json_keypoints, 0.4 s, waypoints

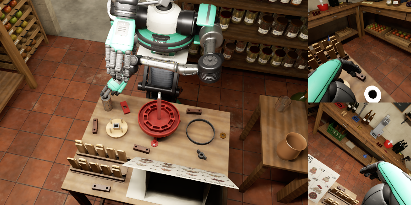R 560 -10 599, -1 0 -100, 100 0 -1, 96, tips 15 -12 123, 21 106 124, 4 106 125, -13 107 122, -28 104 102. L 348 -205 177, -16 -44 -88, -94 33 1, 84, tips 15 3 124, 24 -97 126, 6 -96 125, -10 -40 66, -21 -39 60. Base. Camera 1075 179 1146, -58 -12 -81, -21 98 0
{"right": {"points": [560.8, -9.4, 719.5, 502.0, -9.7, 599.9, 618.0, -9.4, 599.0], "thumb": [15.0, -12.0, 123.1], "index": [21.1, 105.6, 124.2], "middle": [4.0, 106.2, 125.3], "ring": [-12.5, 106.7, 121.6], "little": [-28.1, 104.4, 102.2]}, "left": {"points": [368.0, -152.5, 283.2, 299.1, -188.2, 177.9, 397.3, -222.6, 176.7], "thumb": [15.1, 2.7, 124.4], "index": [23.6, -96.6, 125.5], "middle": [5.8, -96.2, 125.2], "ring": [-10.3, -40.0, 65.7], "little": [-21.0, -39.2, 59.5]}, "base": [0.0, 0.0, 0.000]}

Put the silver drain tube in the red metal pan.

{"right": {"points": [560.3, -9.4, 719.4, 502.2, -9.4, 599.5, 618.2, -9.4, 599.4]}, "left": {"points": [366.7, -176.7, 233.4, 297.3, -214.8, 129.5, 394.4, -250.3, 129.1], "thumb": [15.2, 2.2, 124.3], "index": [24.3, -96.0, 125.5], "middle": [5.8, -96.1, 125.2], "ring": [-10.4, -40.0, 65.4], "little": [-20.6, -39.5, 59.7]}, "base": [0.2, 0.0, 0.000]}
